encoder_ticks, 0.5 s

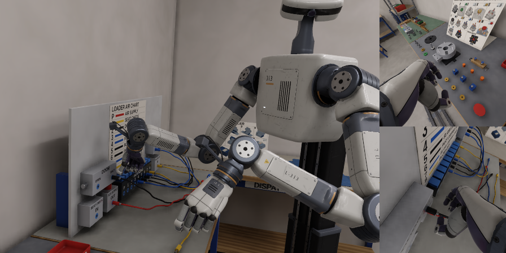R joints 25 13 -10 88 -15 -114 132, 556 -348 178, 38 -3 -92, -57 -80 -21, 18, tips 17 24 106, 17 70 107, 7 44 74, -10 41 66, -22 39 60. L joints 14 32 -28 120 6 -84 79, 524 197 228, 20 -29 -93, -82 -57 0, 18, tips 17 -24 106, 17 -70 107, 6 -44 74, -10 -40 66, -22 -39 60. Torso joints 937. Base. Camera 804 788 574, -41 -90 -16, -91 41 7
2329,2196,1930,3048,1872,747,3544,18,17,24,106,17,70,107,7,44,74,-10,41,66,-22,39,60,2205,2413,1726,3415,2122,1088,2944,18,17,-24,106,17,-70,107,6,-44,74,-10,-40,66,-22,-39,60,937,0,0,2048

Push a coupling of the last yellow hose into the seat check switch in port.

2266,2084,1943,3133,1572,747,3288,18,17,23,107,17,70,107,7,44,74,-10,41,66,-21,39,59,2204,2414,1726,3418,2122,1088,2944,19,17,-23,106,17,-70,107,6,-44,74,-10,-40,65,-22,-39,60,937,0,0,2048
